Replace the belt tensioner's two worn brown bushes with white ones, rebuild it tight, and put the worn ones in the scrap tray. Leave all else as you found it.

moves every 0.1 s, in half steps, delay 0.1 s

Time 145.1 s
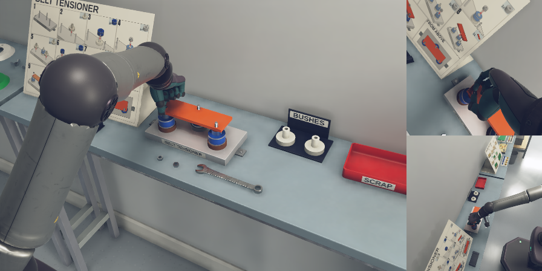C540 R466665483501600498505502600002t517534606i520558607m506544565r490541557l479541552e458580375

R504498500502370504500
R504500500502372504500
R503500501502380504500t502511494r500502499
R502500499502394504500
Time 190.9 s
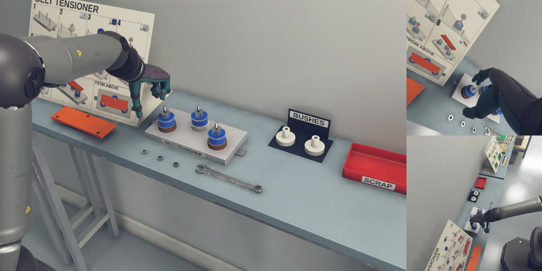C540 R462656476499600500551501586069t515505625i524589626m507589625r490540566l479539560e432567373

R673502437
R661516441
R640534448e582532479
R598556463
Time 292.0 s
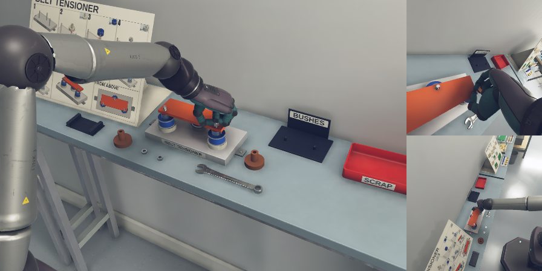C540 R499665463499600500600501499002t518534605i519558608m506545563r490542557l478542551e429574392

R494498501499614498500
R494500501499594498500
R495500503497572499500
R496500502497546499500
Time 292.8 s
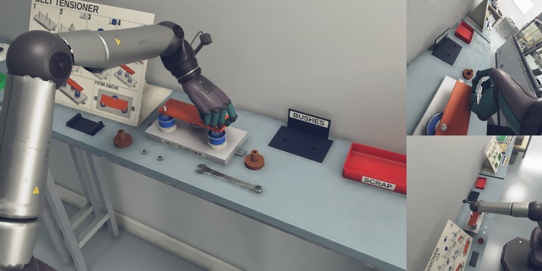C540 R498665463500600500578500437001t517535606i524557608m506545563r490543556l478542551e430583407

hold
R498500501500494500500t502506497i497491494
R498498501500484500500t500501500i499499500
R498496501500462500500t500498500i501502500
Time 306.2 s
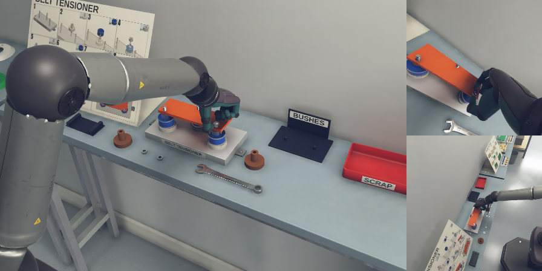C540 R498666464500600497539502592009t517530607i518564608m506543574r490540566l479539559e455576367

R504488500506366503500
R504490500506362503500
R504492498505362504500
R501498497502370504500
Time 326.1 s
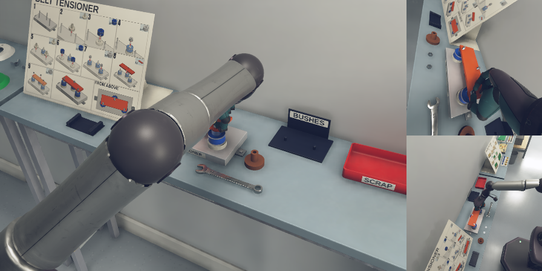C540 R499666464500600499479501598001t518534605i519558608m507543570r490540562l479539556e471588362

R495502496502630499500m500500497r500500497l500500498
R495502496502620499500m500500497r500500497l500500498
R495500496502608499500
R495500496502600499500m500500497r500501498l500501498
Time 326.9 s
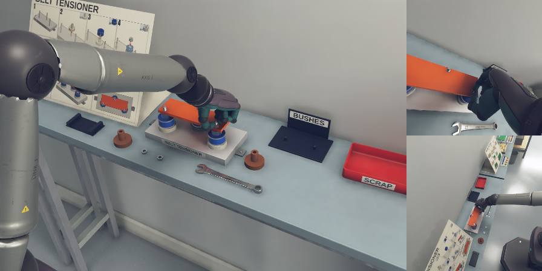C540 R499666463498600500584502555002t518534605i518558608m507544564r490541557l479541552e431570384

R495500498499622498500e433530595
R496500500498630496500m500501500r500501499
R496500500498628496500
R496500500498620496500
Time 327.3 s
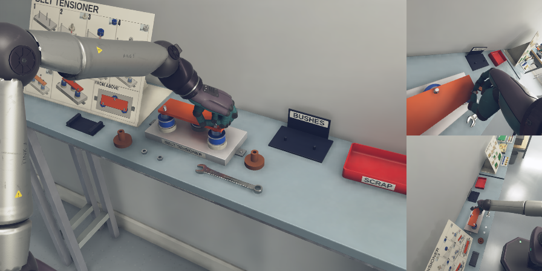C540 R499666463498600500600502499002t518534605i518558608m507545563r490542557l478541551e423574395

R496500500498604496500
R496500502499582498500
R496500502499558498500
R496500502498534501500i503488492r500501499
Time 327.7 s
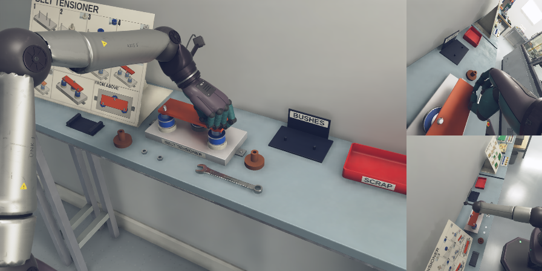C540 R498666463500600500582500443002t517535605i518558608m507545563r490542556l478541551e422584410

hold
R498500501
R498500501500502500500
hold
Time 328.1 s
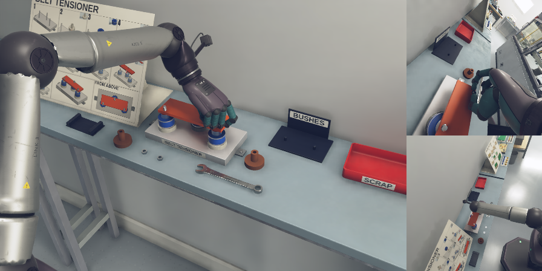C540 R498666463500600500578500437001t516535606i524557607m507545563r490543556l478541551e422586412

hold
R498498501500494500500t503508497i497490494
R498496501500484500500t501503499i497495498
R500496500500462500500t500499500i500501500
R500496500500436500500t500497500i501503500
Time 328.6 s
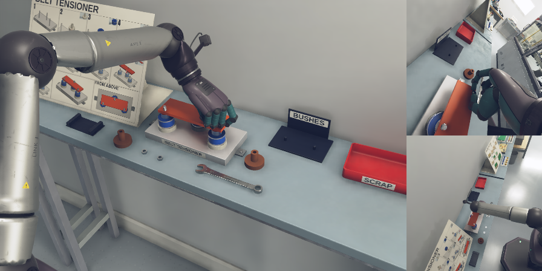C540 R498665463500600500580500441001t516535606i524557608m507545563r490543556l478541551e422585411

R499496498500406500500t500495500i502505500
R500496496500384500500t500496500i500506500m500499502r500499501l500499501
R500498496500370500500t501498500i497505500m500499505r500499502l501498503
R501498497500366500500i495503500m500498507r500498506l500498505
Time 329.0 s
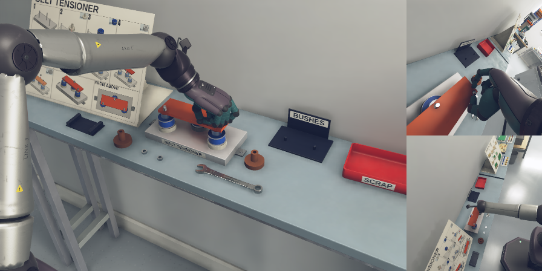C540 R498665463499600500600501496009t516530606i524563608m507544565r490542557l478540552e421575398

R501498497502374499500i495501500m500499507r500499504
R502496499502384499500i496500500m500500506
R502496499504394498500r500500502l501500502
R504496498504400498500e601500410
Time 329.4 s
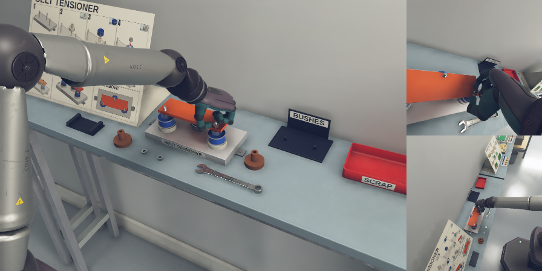C540 R498666463499600499581502559009t517530606i518564608m507543573r490541561l478539556e431570384

R504496498504402498500i499500500r500500502l501500502
R504494500502400499500r500500502l500500502
R503492501503390501500r500500502
R503492501504378503500r500500502
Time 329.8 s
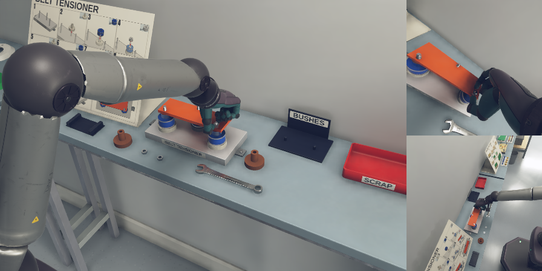C540 R498666463500600498545502589009t517530606i518564608m507543574r490541564l479539559e444572374

R503490501504368503500l500500501
R504490500506364503500r500499501
R502492499505362504500
R501496497504366503500
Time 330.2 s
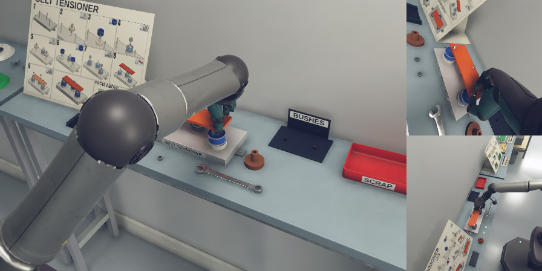C540 R499665464501600499466501594009t517530606i518564608m507543574r490540566l478539560e472589364

R501502497502378504500
R500506496501402502500
R500506496499436503500
hold
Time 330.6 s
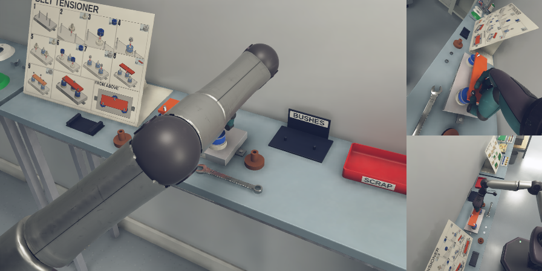C540 R499665464501600501422500563009t517530606i518564608m507543574r490540566l478539560e481601371

hold
hold
hold
Rt500502500i500498500
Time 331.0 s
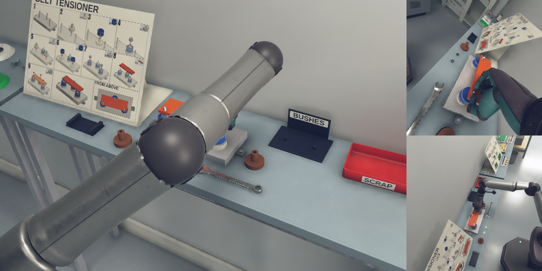C540 R499666464500600500417500556009t517530606i518564608m507543574r490540566l478539560e482605375

R497500499500504500500t500505500i500495500
R497498499500508500500
R499498498500514500500i500495500
R499498498500532500500t500499500i500495500
R499498498500554500500t500497500i500499500
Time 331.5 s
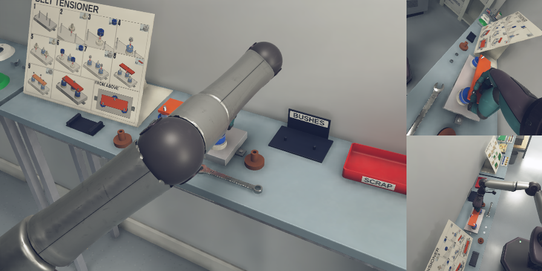C540 R499666464500600500420500560003t517534606i518559608m507543574r490540566l478539560e481603373

R501500497500586500500t501506496i501493495m500500499r500501499l501500499e469436437
R500500496500612500500t502516492i503486490m500500497r500500497l501500497
R500498496502630499500t503521488i504481486
R499500494502638499500m500500497r500500497l501500497
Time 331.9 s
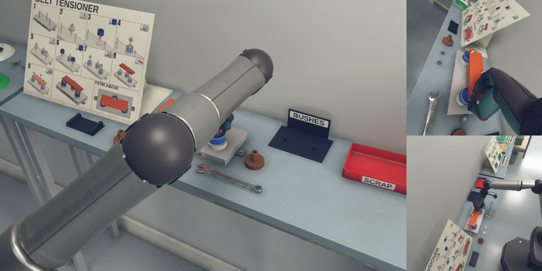C540 R499666464500600499448501585003t517533606i518558608m507544572r490540564l479539559e477595366

R497502495502636499500t504522487i504478485m500500497r500500497l501500497
R497502495502630499500m500500497
R497502495502620499500m500500497r500500497l500500498
R497502495502608499500m500500497l500500498
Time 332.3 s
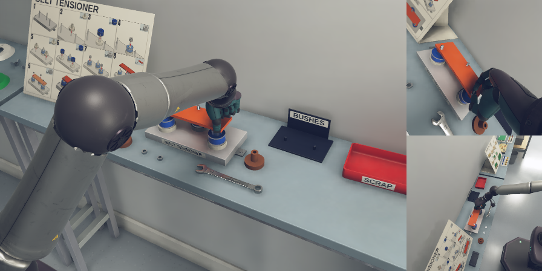C540 R499666464499600499527501596002t515534606i519558608m507544568r491540560l480539555e452574369

R497502495502600499500m500500497r499501497
R495500496501596497500
R495500498499596498500m500501498l500501499
R495500498499594498500
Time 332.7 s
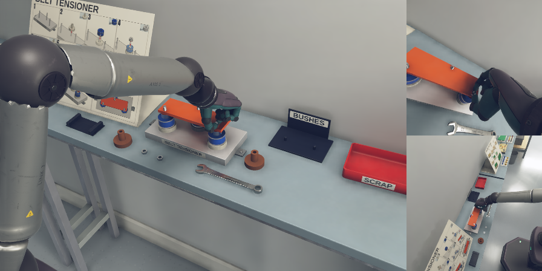C540 R499666463499600500574501567001t514535606i519558608m507544565r490540558l479539553e433570383

R495498498501590497500t508521487m500501498r500501499l500501499
R495498498500578496500
R495500498498568496500
R496500497499554498500r500501499l500501499
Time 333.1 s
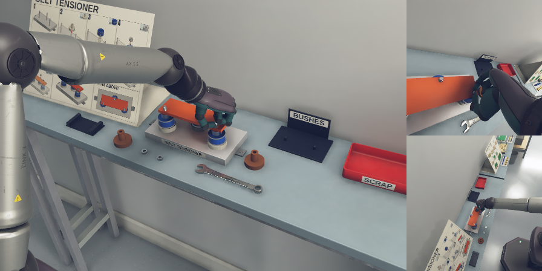C540 R499665463499600501597501526001t513535606i519558609m507545563r490541557l478540552e423572393

R496500497499542498500
R496500497499528498500
hold
hold
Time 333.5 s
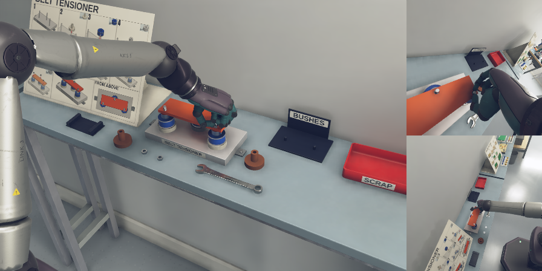C540 R499665463500600501600500506001t513535606i519558609m507545563r490542556l478541551e421574397

hold
hold
R497500499498500501500t507515492i503484489r500501500
R497498499498494501500t502505498i500495497r500501500
R497492499498470501500t500499500i500501500r500499500
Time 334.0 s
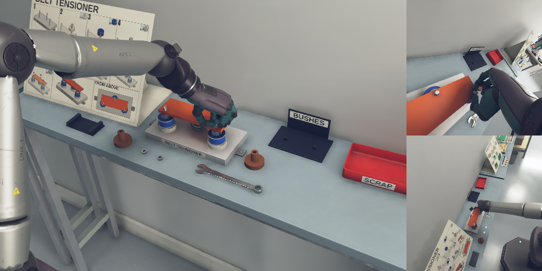C540 R499665463500600500600500503001t513535606i519558609m507545563r490542556l478541551e420574397

R498486501500446500500t499496500i500504500r500499500
R497480499500448500500t499494500i500507500m500500501
R501480497t502495500i500506499m500499505r500499502l501498502
R501486497t503498500i499503499m500498507r500499506l501498505
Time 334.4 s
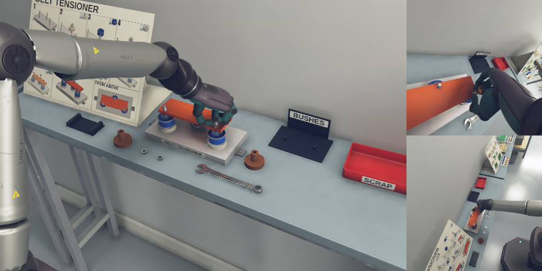C540 R498663463500600500596500526008t513531606i518563609m507545563r490542556l478541551e423571391

Rt503500500m500498507r500499505l500499504
Rt502500501m499500506l500500503
Ri500499500m499501504r500500502l500501503
Rm500501503r500500502
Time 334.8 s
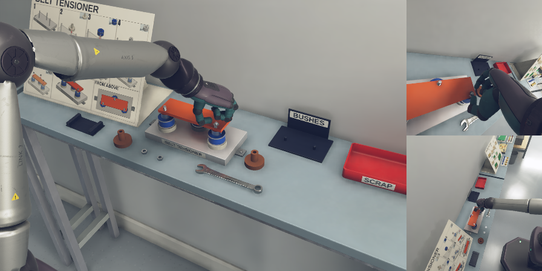C540 R499662463500600500595500530009t516530606i517565608m506543572r490540561l478539556e423571390

Rt501500500r500500502l500500502
Rr500500502
Rr500500502l500500501
R501498497r500500502l501500501
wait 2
R502504499500478500500l500499501
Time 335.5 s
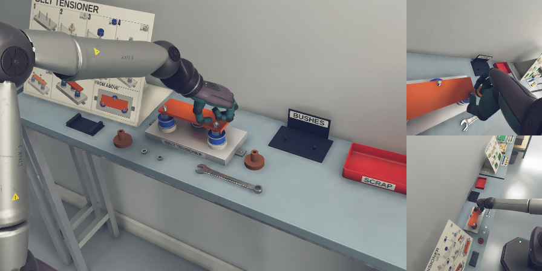C540 R499662463500600500596500530009t517530606i518564608m506544574r490540565l479540559e423571390

R500512500500462500500
R501518497500462500500
R501522497
R499518498
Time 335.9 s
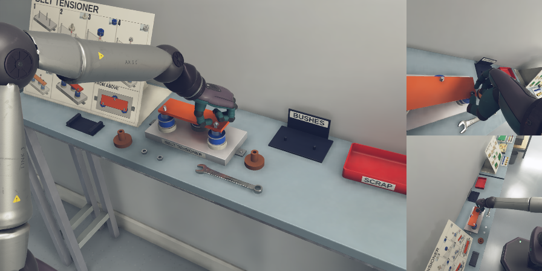C540 R499664463500600499590500543009t517530606i518564608m506544574r490540566l479539560e426571388

R499514498
hold
hold
R501502497501500502500
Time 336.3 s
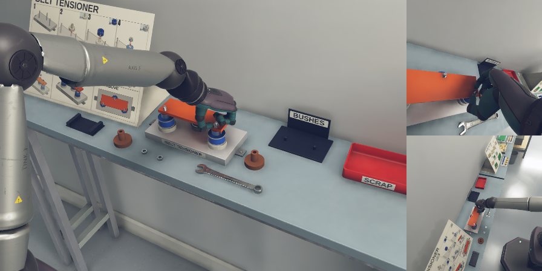C540 R499666463500600500588500547009t517530606i518564608m506544574r490540566l479539560e427571388

hold
hold
R498502496
Rt500505500i500496501
R498502496500502500500
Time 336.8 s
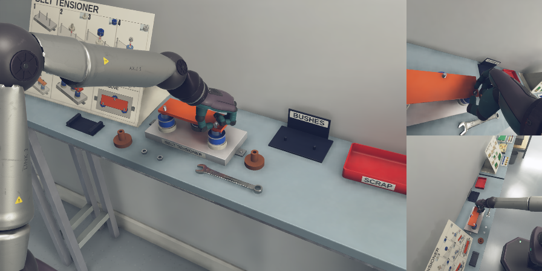C540 R499666463500600500588500547009t517530606i518564607m506544574r490540566l479539560e427571388

Ri500495501
Rt500498500i500495500
R499502498500504500500i501495500
Rt501506496i501493496m500500499r500500499l500500499
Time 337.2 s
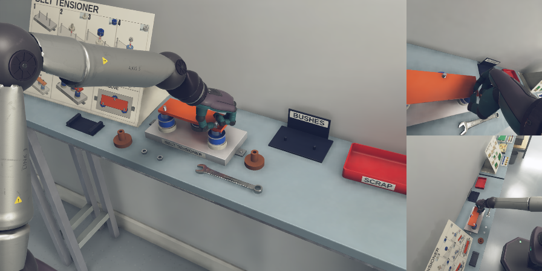C540 R499666463500600500589500546004t517533607i518559608m507544574r490540566l479539560e427571388

R498502496500512500500t502516491i503487491m500500497r500500497l501500497
R498502496500520500500t503522487i505482486
R498502496500536500500m500500497r500500497l501501497e483510527
R498502496498550501500t503522487i505479486m500500497r500500497l501500497
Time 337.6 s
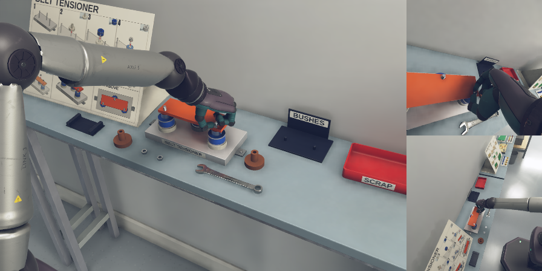C540 R499666463500600501591500542003t517533606i518558607m507544571r491540563l479539557e426571389

R498502496498560501500m500500497
R498502496500566500500m500500497r499500497l500500498
R498502496500570500500
R497502495499570498500m500500497r500501497l500500498
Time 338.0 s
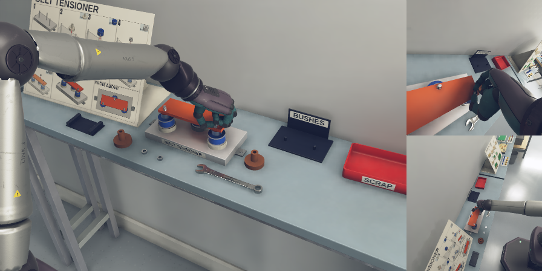C540 R499666464499600500599500514002t514534606i519558608m507544568r491540560l480539555e422574395

R497502495499568498500
R497502495498560501500t508521486m500500497r500501498l500501498
R496502493498550501500
R496502493500540500500
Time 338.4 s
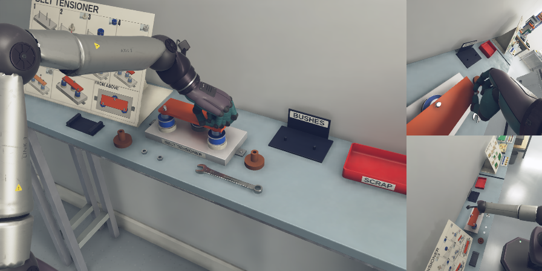C540 R499666464500600500598500478001t511534606i519558608m507544565r491541557l479539552e420578404

R496502493500530500500t510522486i504480486m500501499r500501499l500501499
hold
hold
Rt510522485r499502499l500501500
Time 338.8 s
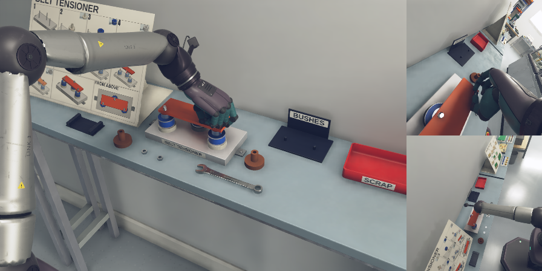C540 R499666464500600500592500461002t512535606i519558608m507545563r490542556l478541551e420582408

hold
hold
R497500490t505512494i501489494r500499500
R497496490t499500500i500499500l500499500
R496488488t499498500i500502500
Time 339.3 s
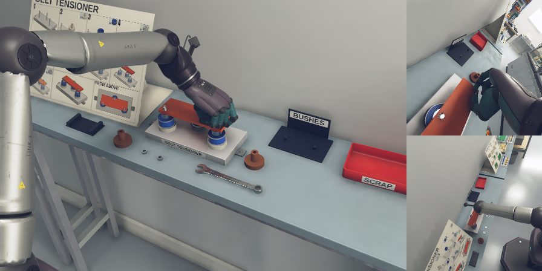C540 R499666464500600500592500460002t514534607i518558608m507545563r490542556l478542551e420582408

R496482488t499495501i501504500
R497478495t500494500i500506499m500499503r500499502l501500501
R500480500t503497500i499505500m500499506r500499503l501498503
R502486499t504500499i499502500m500500506r500499507l501499505
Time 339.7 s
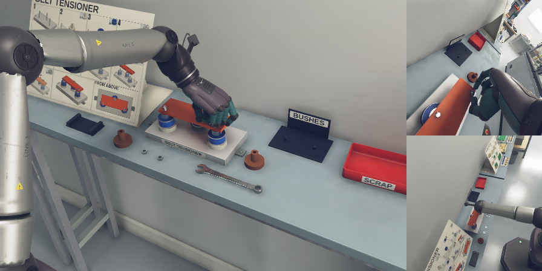C540 R498663463500600500591500460010t514529607i519564608m507544566r490541557l478540552e419581407

R501490497i499500500m500500506r500499506l500499503
Rm500500505l500500502
Rt501500500m500500504r500499503l500500502
Rr500500502
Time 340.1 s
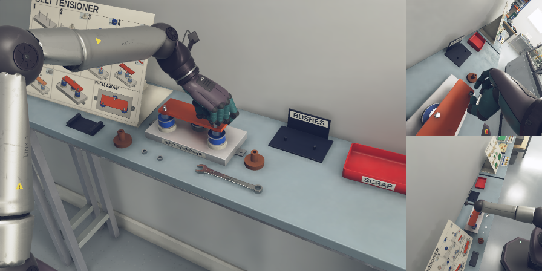C540 R498662463500600500591500459010t517529606i518564608m507544573r490540564l478540556e419581406

Rr500500502
R501494497i500501500l501500502
R501488497t500499500r500500501
R494482497500486500500
R484480495500460500500l500500501
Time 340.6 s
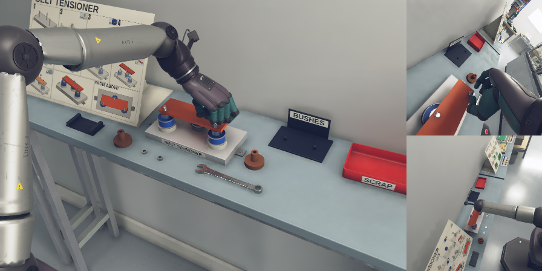C540 R498661463500600500592500461011t517529606i518565608m507544574r490540566l479540559e419580406

R471484493500430500500
R461490491500406500500
R454494490500390500500
R451498490500382500500
